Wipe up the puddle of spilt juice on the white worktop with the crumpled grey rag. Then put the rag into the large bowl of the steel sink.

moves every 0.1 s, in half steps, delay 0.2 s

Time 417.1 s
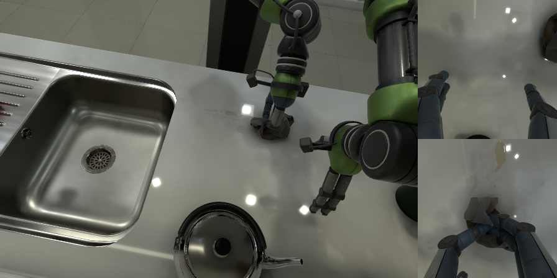C558 R548623342497599486517514597000t500496640i512508644m488507644e496554433 L569617304500600500517500599126t500575645i512426647m488426647e579530366

R435500512
R437500512
R437500512
R437498514
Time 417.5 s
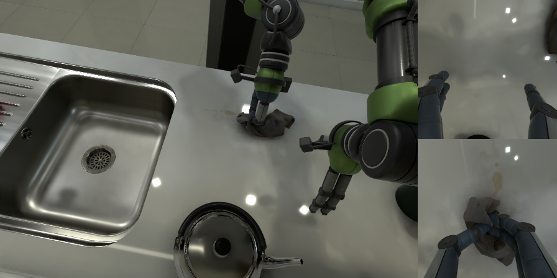C558 R538623344498599486517514598000t500496640i512508644m488507644e491556438 L568617304500600500517500599126t500575645i512426647m488426647e579530366

R437498514
R435500514
R437498512
R437500512
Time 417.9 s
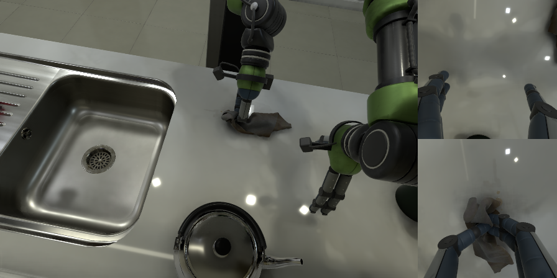C558 R529623346498599486517514597000t500496640i512508644m488507644e486557443 L569617304500600500517500599126t500575645i512426647m488426647e579530366

R437500512
R437500512
R437500514
R437498514
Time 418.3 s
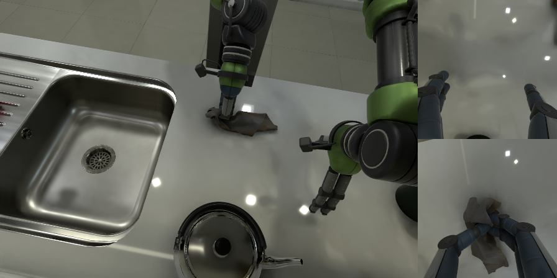C558 R519623347498599486517514598000t500496640i512508644m488507644e483557449 L568617304500600500517500599126t500575645i512426647m488426647e579530366

R437500514
R445498511
R453500510
R469498507
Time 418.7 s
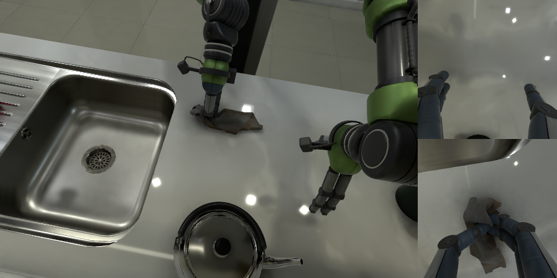C558 R509623349498599486517514598000t500496640i512508644m488507644e480557454 L568617304500600500517500599126t500575645i512426647m488426647e579530366

hold
hold
hold
hold
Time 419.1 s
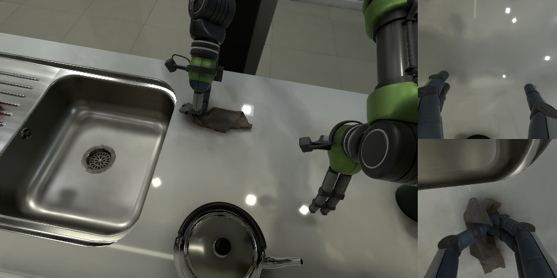C558 R504623350498599486517514597000t500496640i512508644m488507644e480557456 L568617304500600500517500599126t500575645i512426647m488426647e579530366

hold
hold
hold
hold
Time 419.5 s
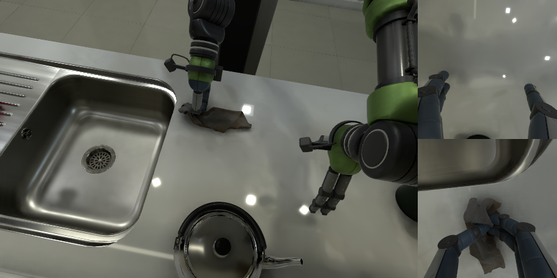C558 R504623350497599486517514597000t500496640i512508644m488507644e480557456 L568617304500600500517500599126t500575645i512426647m488426647e579530366

hold
hold
hold
hold
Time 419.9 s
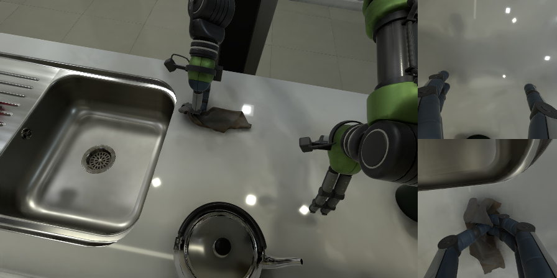C558 R504623350497599486517514597000t500496640i512508644m488507644e480557456 L568617304500600500517500599126t500575645i512426647m488426647e579530366

hold
hold
hold
hold
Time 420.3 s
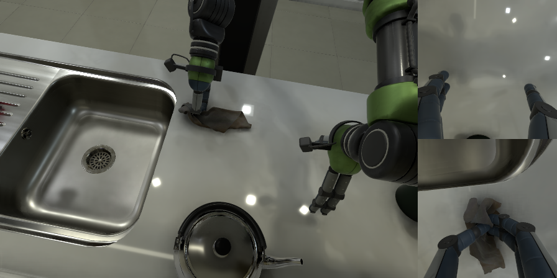C558 R504623350497599486517514597000t500496640i512508644m488507644e480557456 L568617304500600500517500599126t500575645i512426647m488426647e579530366

hold
hold
hold
hold
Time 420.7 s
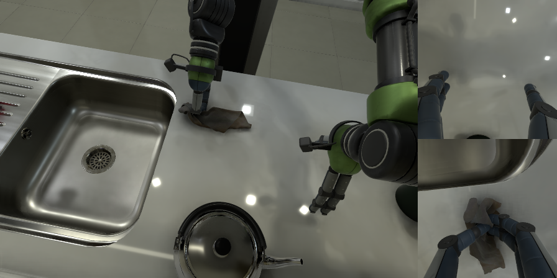C558 R504623350497599486517514597000t500496640i512508644m488507644e480557456 L568617304500600500517500599126t500575645i512426647m488426647e579530366

hold
hold
hold
hold
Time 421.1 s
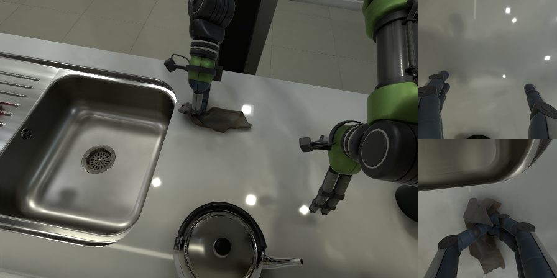C558 R504623350497599486517514597000t500496640i512508644m488507644e480557456 L568617304500600500517500599126t500575645i512426647m488426647e579530366

hold
hold
hold
hold
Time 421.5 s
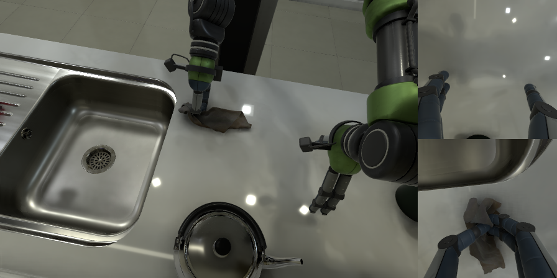C558 R504623350497599486517514597000t500496640i512508644m488507644e480557456 L568617304500600500517500599126t500575645i512426647m488426647e579530366

hold
hold
hold
hold
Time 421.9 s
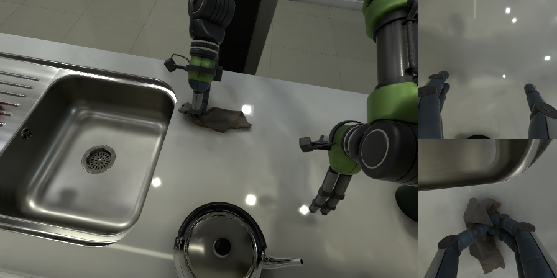C558 R504623350497599486517514597000t500496640i512508644m488507644e480557456 L568617304500600500517500599126t500575645i512426647m488426647e579530366

hold
hold
hold
hold
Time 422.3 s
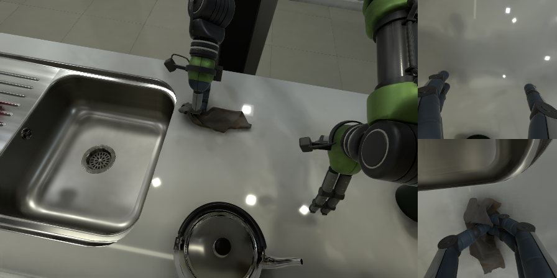C558 R504623350497599486517514597000t500496640i512508644m488507644e480557456 L568617304500600500517500599126t500575645i512426647m488426647e579530366

hold
hold
hold
hold
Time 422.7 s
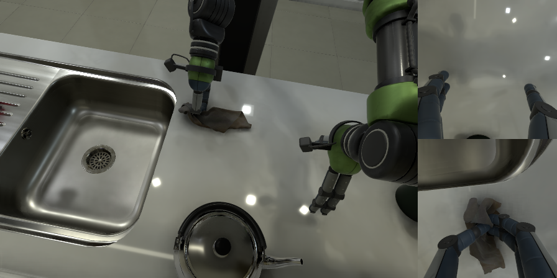C558 R504623350497599486517514597000t500496640i512508644m488507644e480557456 L568617304500600500517500599126t500575645i512426647m488426647e579530366

hold
hold
R496488501
R490472500
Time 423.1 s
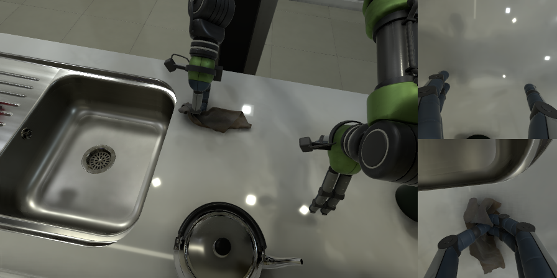C558 R504623350497599486517514597000t500496640i512508644m488507644e480557456 L568617304500600500517500599126t500575645i512426647m488426647e579530366

R481440497
R471410495
R460378492
R450358490
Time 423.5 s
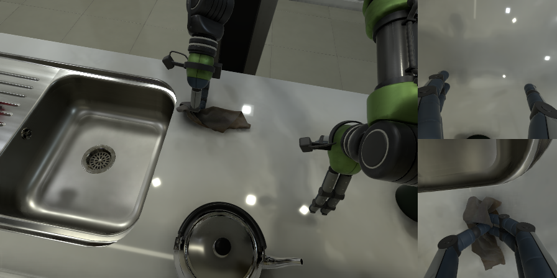C558 R502618350497599486517514597000t500496640i512508644m488507644e480557457 L568617304500600500517500599126t500575645i512426647m488426647e579530366

R431354485504506501500
R410366480507514503500
R382396472511528506500
R361430468515538508500
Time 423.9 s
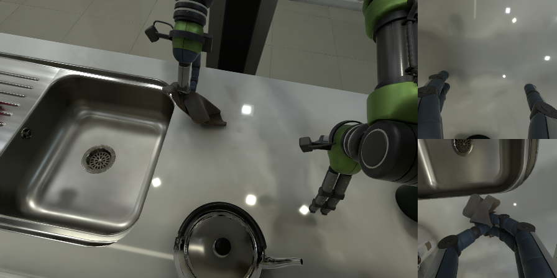C558 R494597347497599486519514597000t500496640i512508644m488507644e481557455 L568617304500600500517500599126t500575645i512426647m488426647e579530366

R346460462518548509500
R338484461520552511500
R338514461520552511500
R346542464520550511500
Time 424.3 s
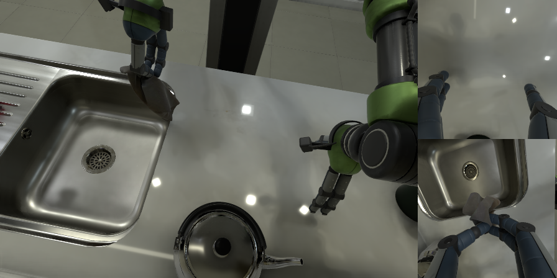C558 R473586342492600495537507593000t500496640i512508644m488507644e482557442 L568617304500600500517500599126t500575645i512426647m488426647e579530366

R374584470516542510500
R405618479511532508500
R444648489
R473664496
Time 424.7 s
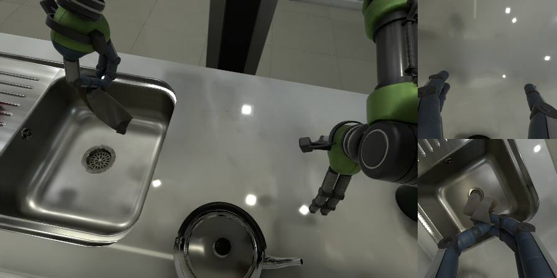C558 R450593336488599508559500581000t500496640i512508644m488507644e478555430 L568617304500600500517500599126t500575645i512426647m488426647e579530366

R490672502
R500672502
R503658504
R505640503
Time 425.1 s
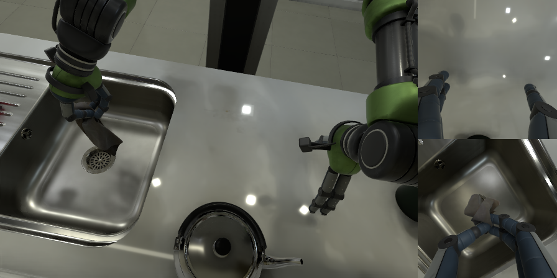C558 R444618335487598511564500577000t500496640i512508644m488507644e478554427 L568617304500600500517500599126t500575645i512426647m488426647e579530366

R505618503
R503598504
R503576504
R503556504
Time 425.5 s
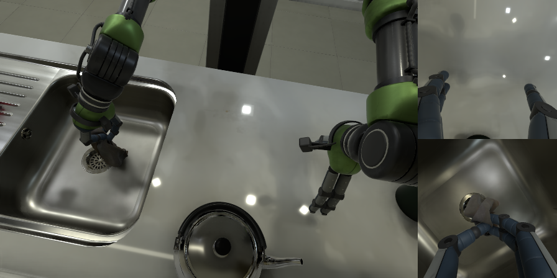C558 R444640335487598511564500577000t500496640i512508644m488507644e477553421 L568617304500600500517500599126t500575645i512426647m488426647e579530366

R502534502
hold
R500504502500500500500
hold
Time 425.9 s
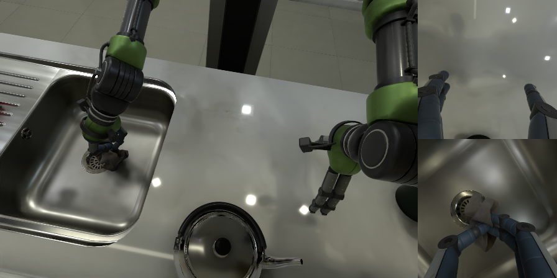C558 R444649335487598511564500577000t500496640i512508644m488507644e476551417 L568617304500600500517500599126t500575645i512426647m488426647e579530366

hold
hold
hold
hold
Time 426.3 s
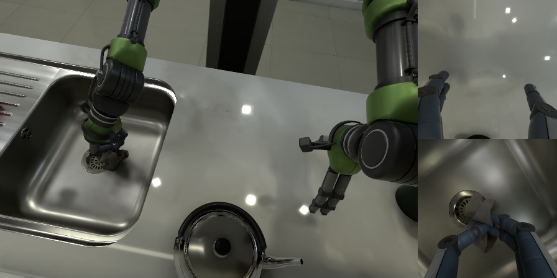C558 R444649335487598511564500577000t500496640i512508644m488507644e476551417 L568617304500600500517500599126t500575645i512426647m488426647e579530366

hold
hold
hold
R500496502t500514493i500485493m500485493
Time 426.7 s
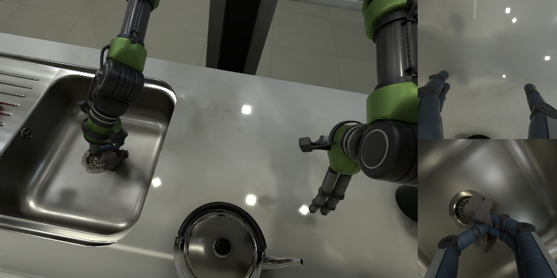C558 R444649335487598511564500577000t500496640i512508644m488507644e476551417 L568617304500600500517500599126t500575645i512426647m488426647e579530366

Rt500502500i500495498m500496498
R500494502t500482505i500513502m500514502
R500492502t500486505i500509502m500509502
R500490502t500477505i500518502m500518502
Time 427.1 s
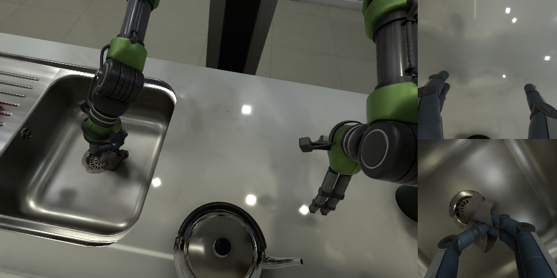C558 R444649335487598511564500577000t500496640i512509645m488508645e476551417 L568617304500600500517500599126t500575645i512426647m488426647e579530366

R500486502t500492502i500506501m500506501
R500478502t500489500i500511500m500511500
R500470502t500497500i500503500m500503500
R501456504t500490500i500511500m500511500
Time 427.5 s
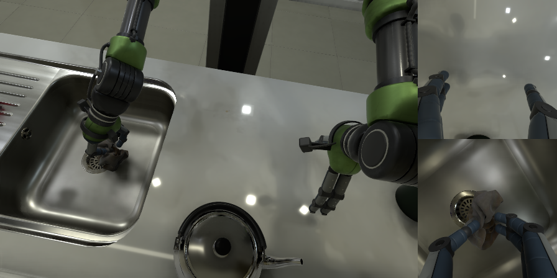C558 R444648335487599511564500577030t500476646i512522647m488522647e476551418 L568617304500600500517500599126t500575645i512426647m488426647e579530366

R501440504t500497500i500504500m500504500
R500414502t500490500i500511500m500511500
R501394504t500497500i500503500m500503500
R503376506t500490500i500510500m500510500
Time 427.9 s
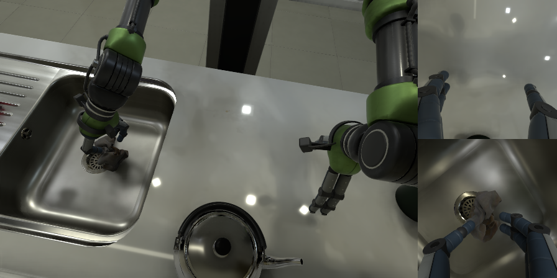C558 R444641335487599511564500577045t500469646i512530647m488530647e477553423 L568617304500600500517500599126t500575645i512426647m488426647e579530366

R504368512t500497500i500503500m500503500
R505364517t500489500i500511500m500511500
R504366528t500484500i500516500m500517500
R505374534t500476500i500524500m500524500
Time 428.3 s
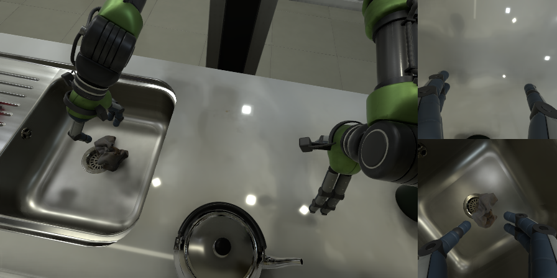C558 R445622336486599510564501577060t500461646i512538647m488538647e478555429 L568617304500600500517500599126t500575645i512426647m488426647e579530366

R506388538t500475500i500522500m500525500
R505414532t500478499i500518500m500521499
R504440524i500513500m500514499
R502466514i500509499
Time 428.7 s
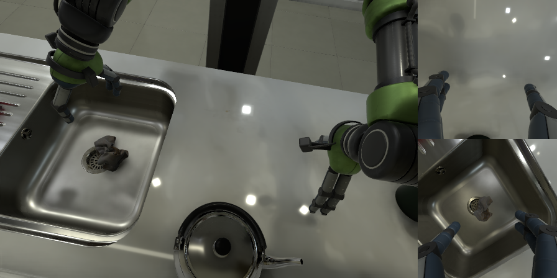C558 R445603341486599510564501577112t500435646i512562647m488564648e479556434 L568617304500600500517500599126t500575645i512426647m488426647e579530366

R501482508
hold
Ri500501500
hold
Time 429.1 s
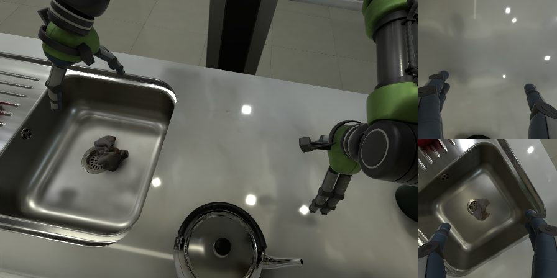C558 R446597343487599511564500577127t500425645i512573647m488574646e479556435 L568617304500600500517500599126t500575645i512426647m488426647e579530366

hold
hold
hold
hold
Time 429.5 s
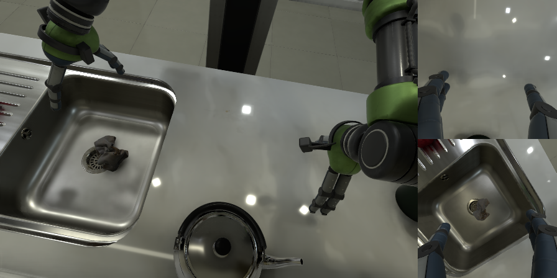C558 R446597343487598511564500577127t500425645i512574647m488574647e479556435 L568617304500600500517500599126t500575645i512426647m488426647e579530366

hold
hold
hold
hold
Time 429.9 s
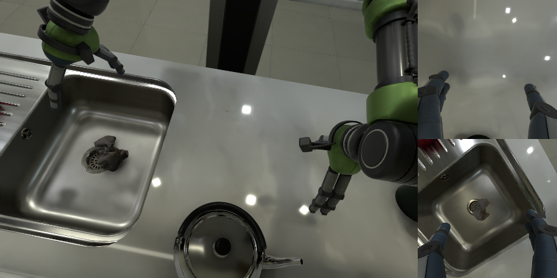C558 R446597343487598511564500577127t500425645i512574647m488574647e479556435 L568617304500600500517500599126t500575645i512426647m488426647e579530366

hold
hold
hold
hold
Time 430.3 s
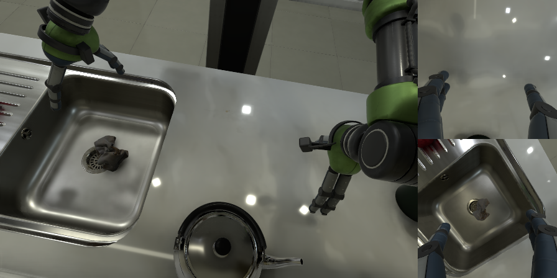C558 R446597343487598511564500577127t500425645i512574647m488574647e479556435 L568617304500600500517500599126t500575645i512426647m488426647e579530366

hold
hold
hold
hold
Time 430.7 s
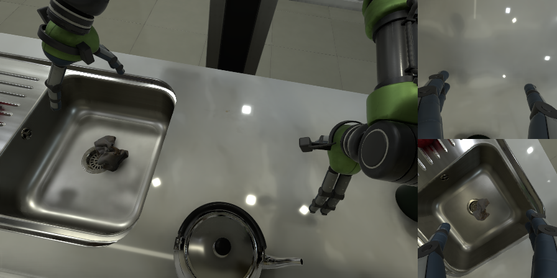C558 R446597343487598511564500577127t500425645i512574647m488574647e479556435 L568617304500600500517500599126t500575645i512426647m488426647e579530366

done
